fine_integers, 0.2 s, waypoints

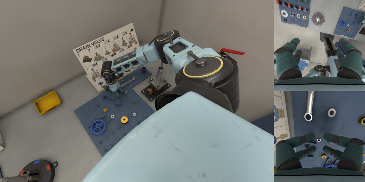R 459 -298 39, 0 0 -100, -100 -1 0, 16, tips 19 -16 109, 19 16 109, -19 16 109, -19 -16 109. L 394 241 641, 0 0 -100, 0 -100 0, 100, tips 19 58 131, 19 -58 131, -19 -58 131, -19 58 131. Base. Head -52 58. Camera 96 -54 728, 32 -42 -85, -79 -61 0
45893,-29754,3888,22278,-22144,8,1589,1864,-1602,10918,1857,1608,10878,-1857,1585,10914,-1857,-1560,10899,39396,24084,64069,-31410,-16,32,9996,1856,5798,13089,1857,-5818,13086,-1857,-5819,13086,-1857,5801,13082,0,0,0,-9103,10098

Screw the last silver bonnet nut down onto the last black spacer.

46130,-28778,2322,22317,-22174,87,1602,1863,-1641,10863,1857,1614,10869,-1857,1563,10899,-1857,-1579,10888,39406,24055,64066,-31416,-9,31,9957,1856,5820,13084,1857,-5777,13076,-1857,-5778,13076,-1857,5762,13072,5,5,0,-9097,10096
